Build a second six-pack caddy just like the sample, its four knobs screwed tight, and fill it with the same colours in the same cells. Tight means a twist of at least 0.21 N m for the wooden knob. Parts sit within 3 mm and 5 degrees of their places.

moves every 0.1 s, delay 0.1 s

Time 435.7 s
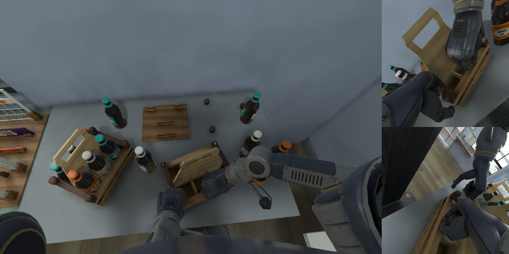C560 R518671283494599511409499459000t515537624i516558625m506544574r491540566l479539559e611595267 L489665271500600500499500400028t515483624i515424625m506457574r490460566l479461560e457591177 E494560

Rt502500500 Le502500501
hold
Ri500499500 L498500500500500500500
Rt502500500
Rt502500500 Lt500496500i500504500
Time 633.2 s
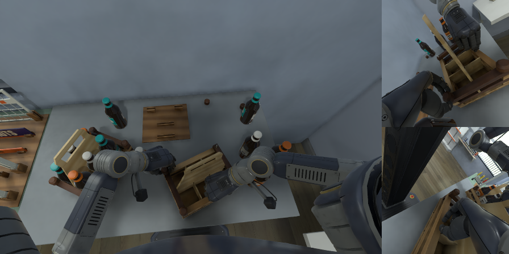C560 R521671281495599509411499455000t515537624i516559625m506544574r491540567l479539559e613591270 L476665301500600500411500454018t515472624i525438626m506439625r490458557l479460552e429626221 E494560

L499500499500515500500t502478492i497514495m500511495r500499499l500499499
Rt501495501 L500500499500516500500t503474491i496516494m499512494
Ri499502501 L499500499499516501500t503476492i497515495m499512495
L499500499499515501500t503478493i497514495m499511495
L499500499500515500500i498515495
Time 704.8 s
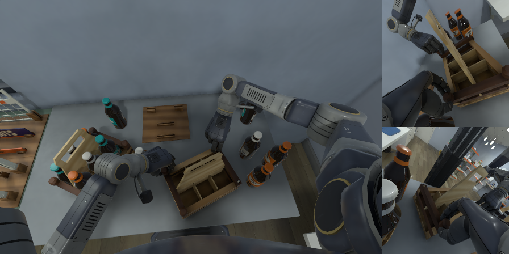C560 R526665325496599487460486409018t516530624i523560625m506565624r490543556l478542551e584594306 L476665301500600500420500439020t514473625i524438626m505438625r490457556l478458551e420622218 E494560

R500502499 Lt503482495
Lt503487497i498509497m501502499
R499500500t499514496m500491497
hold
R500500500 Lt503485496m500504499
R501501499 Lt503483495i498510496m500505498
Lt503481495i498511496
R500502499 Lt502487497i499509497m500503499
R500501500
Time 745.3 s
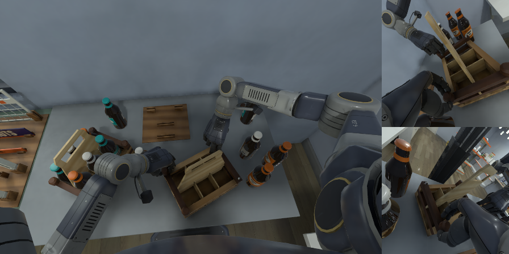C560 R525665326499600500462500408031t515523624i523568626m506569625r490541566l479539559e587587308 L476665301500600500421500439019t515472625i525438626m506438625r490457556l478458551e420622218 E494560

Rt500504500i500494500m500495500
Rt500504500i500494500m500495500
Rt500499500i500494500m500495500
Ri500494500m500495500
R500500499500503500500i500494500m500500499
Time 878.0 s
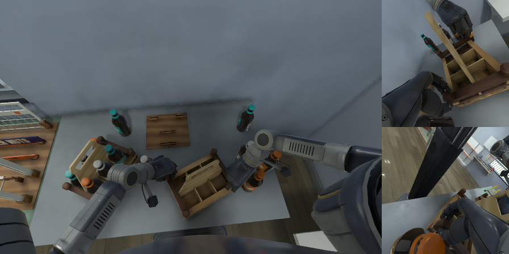C560 R542685293499600500425499434019t514528624i524563625m506562626r490541557l478542551e610591277 L476685301500600500420500439020t515472624i524438626m506438625r490457556l478458551e420622219 E494560

R500499499500515500500e506498487
R500499499500515500500
R500499499500515500500
R500499499500515500500
R500499499500514500500
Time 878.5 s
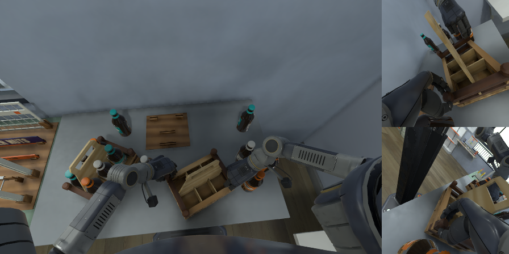C560 R542685293499600500409499458019t514528624i524563625m506562625r490543556l478542551e613591268 L476685301501600500420500439020t515472624i524438626m506438625r490457556l478458551e420622219 E494560

R500499499500514500500
R500499499500515500500
R500499498501515499500
R500499498501515499500
R500499499500515500500
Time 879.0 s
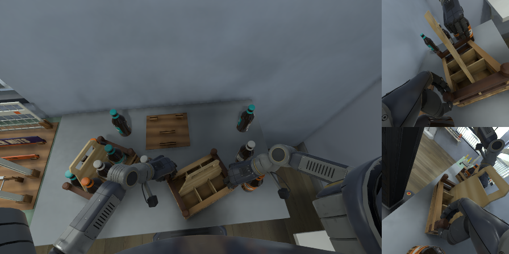C560 R542685293500600501401500488019t515528624i524563625m506562625r490543556l478542551e615591257 L476685301501600500420500439020t515472624i524438626m506438625r490457556l478458551e420623219 E494560

R500499499500515500500
R500499499500515500500e502496488
R500499499500515500500e502496489
R500499499500515500500e502498487
R500499499501515500500e501499487
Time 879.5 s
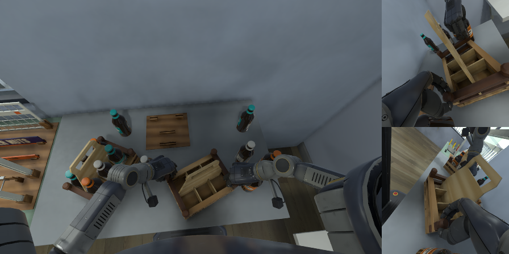C560 R542685293500600500401500514019t515529624i524563625m506562625r490543556l478542551e616591252 L476686301501600500420500439020t515472624i524438626m506438625r490457556l478458551e420622219 E494560

R500499499501515500500e499500485
R500499499500514500500e495506477
R500499499500508500500e494507481 Lt503487497m500504498
R500499499500503500500 Lt503488497m500503498
hold
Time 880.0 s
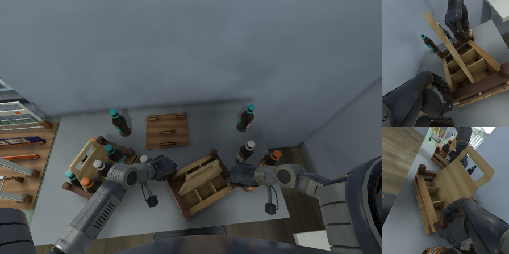C560 R542685294499600501406499535019t515529624i524563625m506562625r490543556l478542551e615592242 L476685301500600500420500439019t515472624i524438626m506438625r490457556l478458551e420623219 E494560

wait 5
Rt501508498i499495499m500496499
Rt499500500i500499500m500499500
Rt500498500i500502500m500501500
Rt500497500i500503500m500503500
Rt500497500i500504500m500504500
R500499499t500493500i500508500m500510500r500499502l500499501
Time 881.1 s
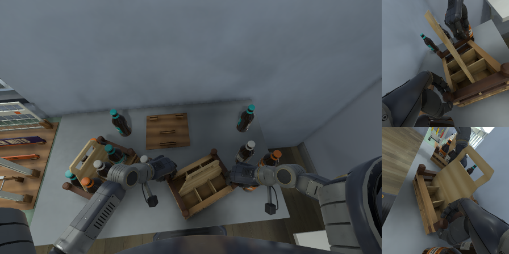C560 R543685294499600501406499535025t515526625i524566625m506565626r490543556l478542551e615592242 L476685301500600500420500439020t515472624i524438626m506438625r490457556l478458551e420623219 E494560

Rt500495500i500506500m500508500r500500504l500499504
Rr500499503l500499503
Rr500498506l501499505
Rr500498505l500500503
R500500499500491499500r500499505l500500503
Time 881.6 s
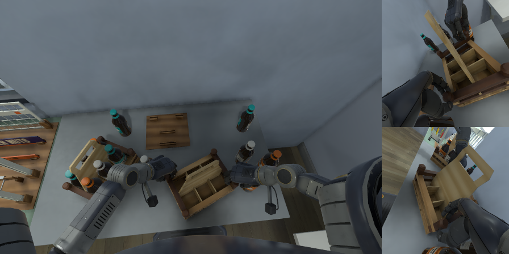C560 R543685294499600500406499535038t515520624i524573625m506574626r490541562l479540556e615592242 L476685301500600500420500439020t515472624i524438626m506438625r490457556l478458551e420623219 E494560

R500500499500474499500r500500502l500500502e504497531
R499500500500463500500r500500502e502499539
R499499500500460501500e498501541
R499499499500460500500
R499500499500460500500l500499501
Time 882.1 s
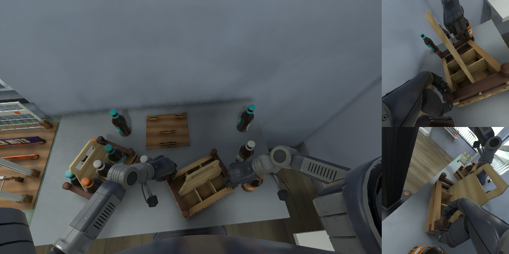C560 R543685293500600500404500472038t515520625i524573625m506574626r490540566l478540559e615591262 L476685301500600500420500440020t515472624i524438626m506438625r490457556l478458551e420623219 E494560

R499500499500460500500
R500499499500460500500l501499501e485498546
R500499499500460500500e482496546
R500500499500460500500e479497543
R499500499500461500500e476498540
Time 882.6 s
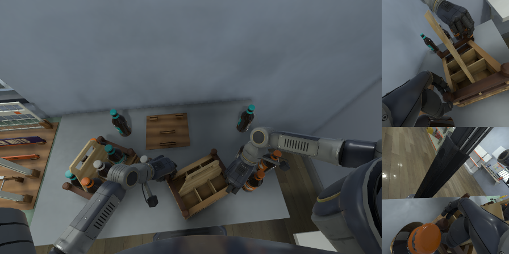C560 R543685293499600500444499417038t515520625i524573625m506574626r490540566l479539560e608591281 L476686301500600500420500439020t515472624i524438626m506438625r490457556l478458551e420623219 E494560

R499500499500461499500e474497538
R500500499500469499500e478497528
R500500499500485500500
hold
hold
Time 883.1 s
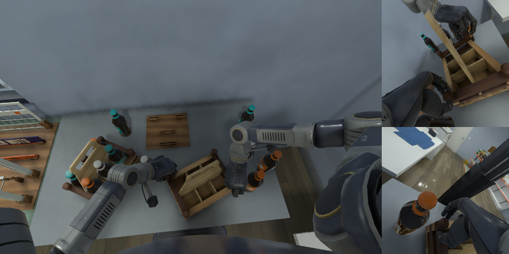C560 R543685293499600499492499400038t515520625i524573625m506574626r490540566l479539560e598590297 L476686301501600500420500439020t515472624i524438626m506438625r490457556l478458551e420622219 E494560

hold
R499499499
hold
R498499499
hold
hold
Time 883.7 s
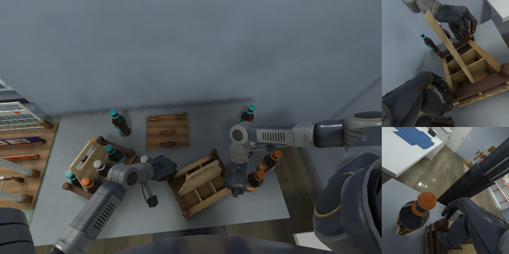C560 R542685293499600499491499400038t515520625i524573625m506574626r490540566l479539560e598590297 L476686301500600500420500439020t515472624i524438626m506438625r490457556l478458551e420622219 E494560

hold
R500500498t500506500i500495500m500494500
R500500497
R500499497i500495500m500494500
Rt500505500i500495500m500494500
Rt500500499i500495500m500494500
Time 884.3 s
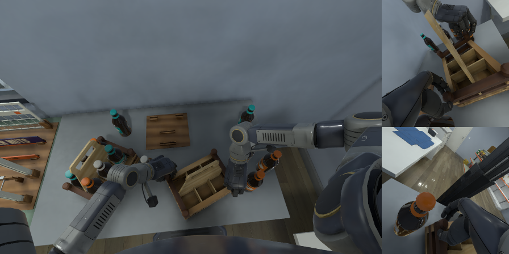C560 R542685293499600499491499400027t515525625i524567625m506567626r490540566l479539560e598590297 L476686301500600500420500439020t515472624i524438626m506438625r490457556l478458551e420622219 E494560

Rt500500499i500495500m500494500
Rt500499500i500495500m500494500
Ri500495500m500499499
Ri499494500
R500500500501501500500t500506499i499498499m500496498
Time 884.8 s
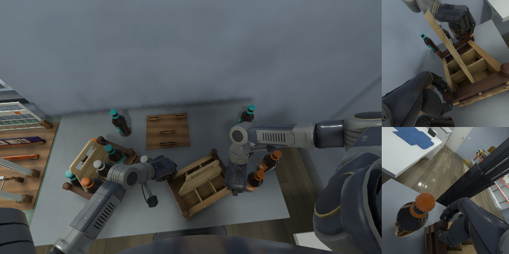C560 R542685293499600499491499400023t515524625i524560626m506562626r490540566l479539560e598590297 L476686301500600500420500439020t515472624i524438626m506438625r490457556l478458551e420622219 E494560

R500500500501507500500t501512497i499496498m500492497r500500497l500500498
R500500500500512500500t501514497i499495498m500491498
R500500499500515500500i499494498r500500497l501500497
R500500499500515500500r500500497l501501497
R500500499500515500500m499492497r500500497
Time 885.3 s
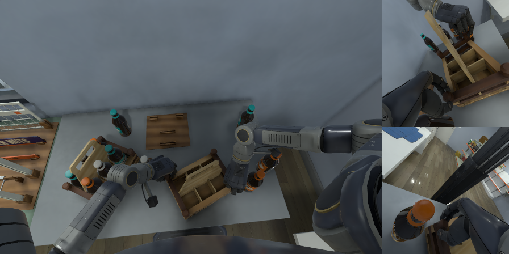C560 R542685293499600500471499404020t515526624i524560625m507561626r490540563l479539557e602591291 L476686301500600500420500439020t515472624i524438626m506438625r490457556l478458551e420623219 E494560

R500500499500515500500i499495498r500500497l500500498e509499488
R500500500500515500500t502512497r500500497l500500498
R501500500500515500500
R501499499500515500500t502513497r500501497l500501498 Li498509497m500502500
R501500499500515499500t502514496i499494498m500491496l500501498
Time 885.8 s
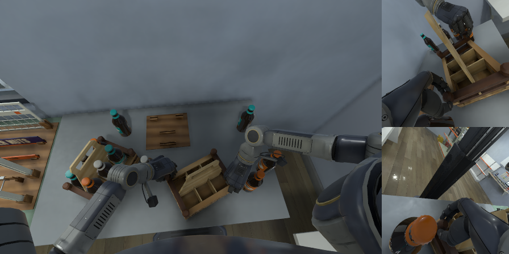C560 R542685293499600499445499417020t515526624i524560625m506561626r490540559l479540553e607592283 L476686301501600500420500439020t515472624i524438626m506438625r490457556l478458551e420623219 E494560

R501500499500515499500t502516496i498493498m500490496
R501499499501515500500t502517496r499501499l500501499
R501499499501515500500l500501499
R501499499500515500500t502517495r500501499e507499486
R500499498500515500500
